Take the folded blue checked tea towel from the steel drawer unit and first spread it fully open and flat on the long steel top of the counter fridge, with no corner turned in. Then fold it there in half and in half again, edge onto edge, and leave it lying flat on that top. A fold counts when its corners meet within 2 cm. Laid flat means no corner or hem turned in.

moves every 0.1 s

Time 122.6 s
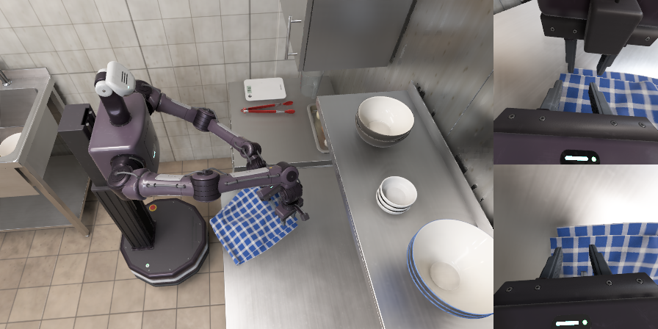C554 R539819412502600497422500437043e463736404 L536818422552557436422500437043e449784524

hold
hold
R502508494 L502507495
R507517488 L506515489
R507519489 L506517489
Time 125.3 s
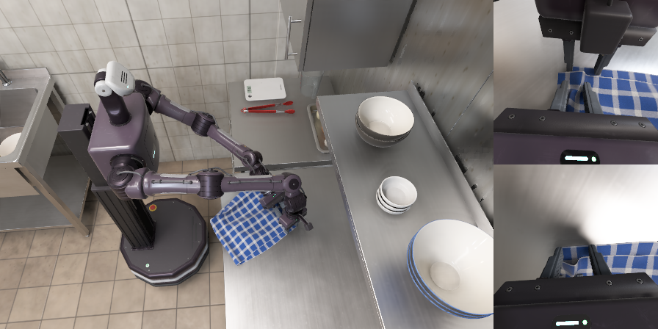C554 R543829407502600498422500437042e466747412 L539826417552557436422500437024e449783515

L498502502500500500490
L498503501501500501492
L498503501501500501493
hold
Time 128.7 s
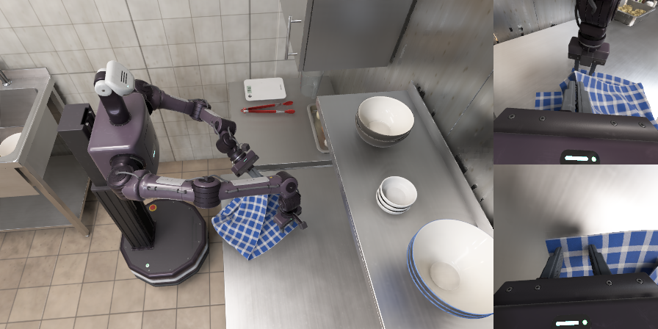C554 R538829409502600498422500437042e464742401 L514792440566547442434500425002e442793547

R497502501499500500490
R497502501500500500490
hold
hold
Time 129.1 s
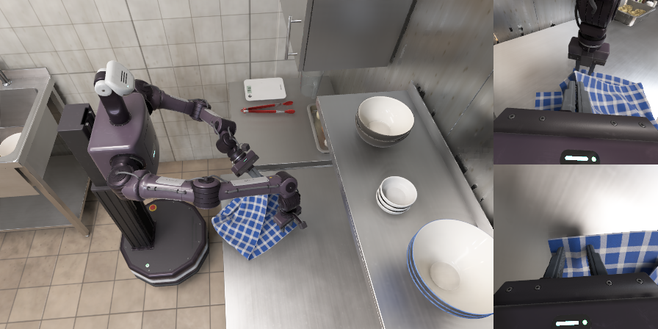C554 R538829409503600497422500437032e464742400 L514792440566547442434500425002e442793547

R497502501500500500490
R497502501500500500490
R497502500500500500490
R497502500499500501490
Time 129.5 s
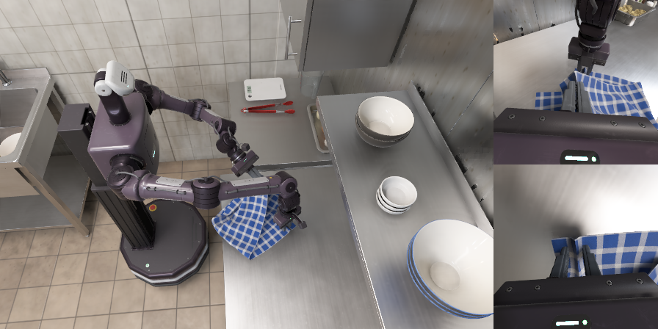C554 R538829409503600498422501437022e463741400 L514792441566547442434500425002e442793547

R497502500499500501490
R498502501500500500500
R497502500500500500493
R497502500500500500494
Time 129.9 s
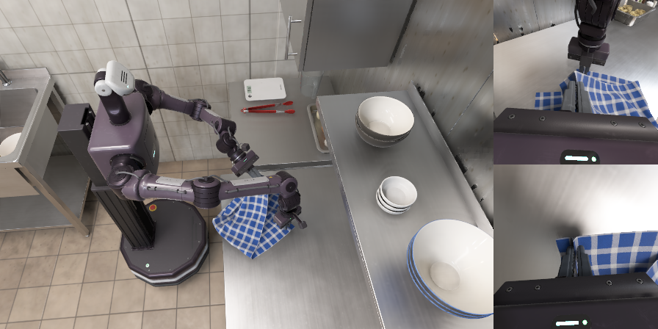C554 R538829409502600498422500437004e464742400 L514792441566547442434500425002e442793547

hold
hold
hold
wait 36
R496483496497506496500 L499489500e503500494
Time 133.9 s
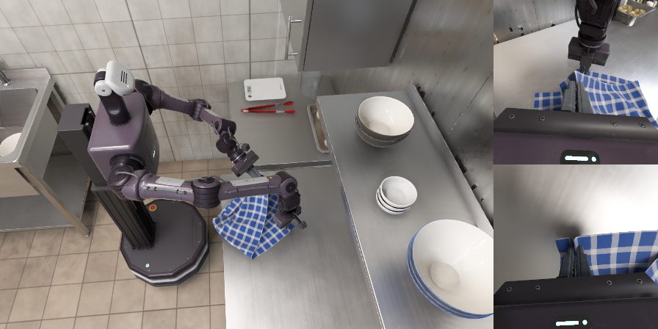C554 R538828409503600497421500438003e464742400 L514791441566548442434500425002e442793547

R494464492494513491500 L499478500
R492454489495515487495 L498473500500500499500
R492453489497515486500e480474468 L497474501
R492454488499515485500e478475471 L497474503499499498500
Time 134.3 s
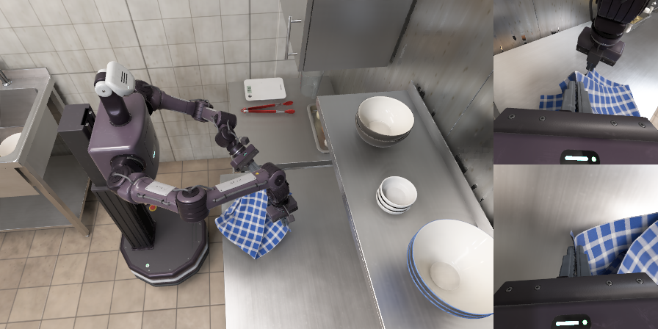C554 R536808404522597488411515457003e455730384 L514780440567546442434501425002e445790543

R492456486500515485500e476481471 L498475506498497497500
R491456481502515484500e474488469 L498474508497496495500
R491456478503515483500e470492468 L497473507497496494500
R490456477504515482500 L496473507497495494500
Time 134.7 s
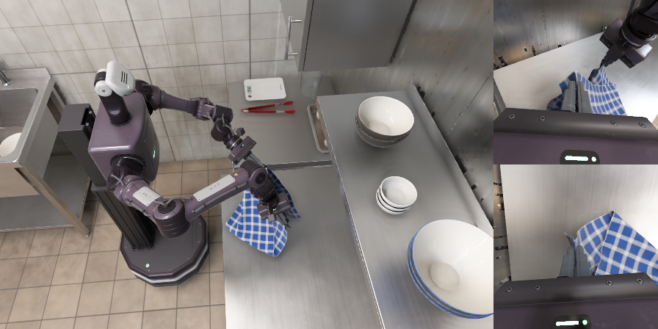C554 R532789395543589484410539480002e442723368 L513769443573539444439502421002e446788544

R490456478505515482500 L496473508496496494500
R491456478507514481500 L496473509496496494500
R491457478507513480500 L497473509496496494500
R491458478508512480500 L497473508496496494500e501496503
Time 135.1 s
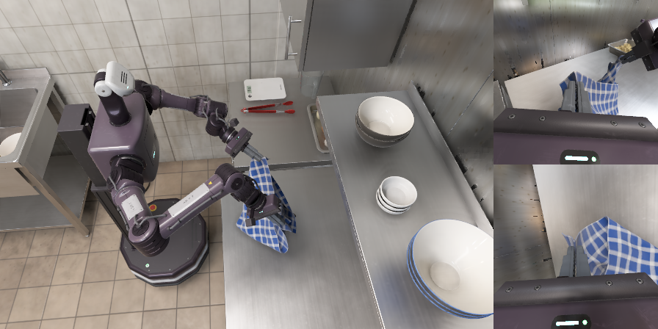C554 R528770384564575481424565503002e427726355 L512757446580529447444503417002e447786546

R492460478510512480500 L497473508497497494500e502496504
R493461477511511480500 L497473507497497494500e503494503
R493462477512510480500 L497472508497497494500e503493502
R493463478513510480500 L497471508497497494500
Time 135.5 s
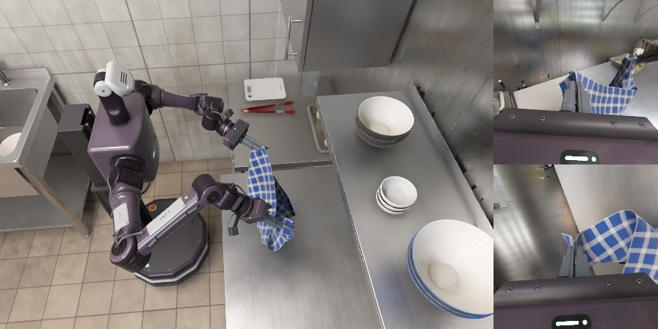C554 R525753373581556481450582528002e413734347 L511745449584519449448504415002e448784546

R493464478514510481500 L498471508497497495500
R494465477514510481500 L498472508497497495500
R494466476514510481500 L498472507497497495500
R494468477515510481500 L499471508497497495500
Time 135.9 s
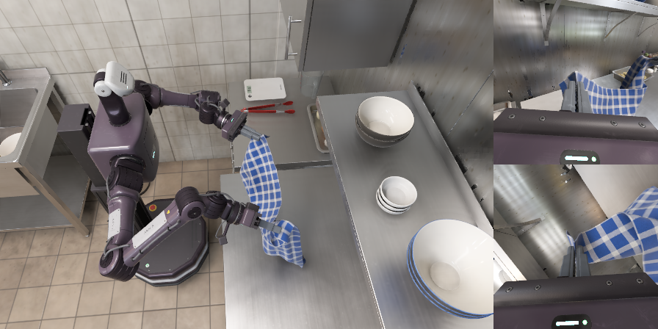C554 R523738362591535478480583552002e403743343 L511733452587510452452504412002e450779546

R494468477516510481500 L498471508497497495500
R495469478516510481500 L498472508497497495500
R495471478516510481500 L498474507497497495500e504491500
R496473478516509481500 L500477508498497495500e503491502
